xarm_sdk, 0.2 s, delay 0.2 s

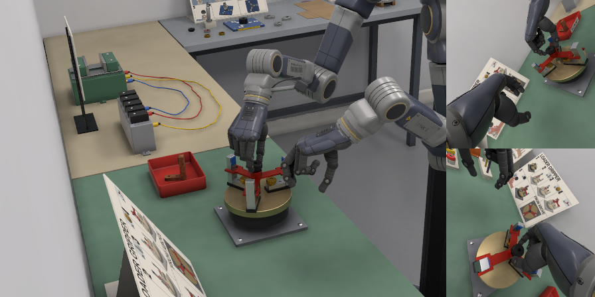R 496 112 1007, 0 0 -100, 64 77 0, 17, tips 15 24 124, 15 68 126, 6 45 70, -10 41 62, -21 41 56. L 431 297 1041, 25 6 -97, -89 42 -20, 46, tips 15 -16 125, 24 -77 125, 6 -77 125, -10 -40 66, -21 -39 59. Base. Camera 785 1346 1673, -15 -88 -44, -97 21 -8
right.set_servo_cartesian([495.9, 111.6, 1007.3, -179.9, 0.0, 140.3])
right.set_gripper_position(151)
right.move_thumb(15.0, 24.4, 124.2)
right.move_index(14.8, 68.4, 125.7)
right.move_middle(6.4, 44.6, 70.2)
right.move_ring(-10.3, 41.4, 62.2)
right.move_little(-21.3, 40.8, 56.4)
left.set_servo_cartesian([430.5, 296.7, 1040.7, -168.4, 9.1, -113.5])
left.set_gripper_position(411)
left.move_thumb(15.0, -15.9, 124.5)
left.move_index(23.6, -77.2, 125.2)
left.move_middle(6.5, -77.4, 125.1)
left.move_ring(-9.6, -40.4, 65.7)
left.move_little(-21.0, -39.3, 59.4)
base.move(0.0, 0.0, 0.0)

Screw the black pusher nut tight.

right.set_servo_cartesian([495.5, 112.1, 1007.6, -179.8, 0.0, 140.3])
right.set_gripper_position(130)
right.move_thumb(-1.8, 27.7, 124.1)
right.move_index(32.1, 65.2, 125.5)
right.move_middle(6.4, 44.6, 69.4)
right.move_ring(-10.4, 41.3, 61.8)
right.move_little(-21.3, 40.8, 56.0)
left.set_servo_cartesian([430.4, 296.6, 1040.7, -168.4, 9.1, -113.5])
left.set_gripper_position(415)
left.move_thumb(15.1, -16.6, 124.5)
left.move_index(23.3, -77.9, 125.7)
left.move_middle(6.0, -77.0, 125.1)
left.move_ring(-9.7, -40.9, 65.2)
left.move_little(-21.1, -39.3, 59.2)
base.move(0.0, -0.1, 0.0)
